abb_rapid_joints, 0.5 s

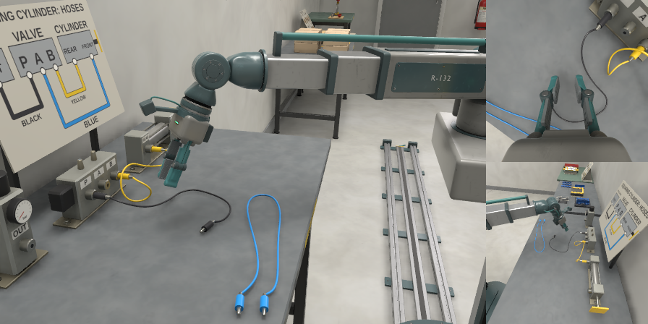R joints -27 93 86 108 7 -69 -18, 706 358 108, 32 29 -90, 69 -73 0, 28. Torso joints 639. Camera 347 1111 490, 24 -89 -39, -97 -26 0
MoveAbsJ [-26.5,93.0,85.8,108.2,7.4,-68.5,-18.0], vmax, fine, tool0;
g_MoveTo 27.7;
Set_torso [638.8];

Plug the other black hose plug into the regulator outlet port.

MoveAbsJ [-24.6,91.4,56.7,78.6,17.6,-72.9,-45.2], vmax, fine, tool0;
